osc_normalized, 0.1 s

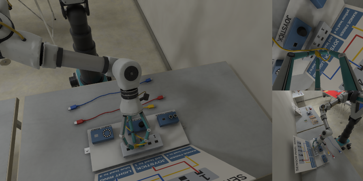R 730 47 873, 61 -8 -79, 78 -10 61, 24, tips 0 -18 199, 16 9 200, -16 9 200. Camera 850 -62 1503, -46 28 -84, 39 92 9

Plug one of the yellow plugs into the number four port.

[0.005, -0.002, 0.002, 0.000, 0.000, 0.000, 0.85, 0.000, 0.010, -0.002, -0.009, -0.005, 0.000, 0.009, -0.005, 0.000]
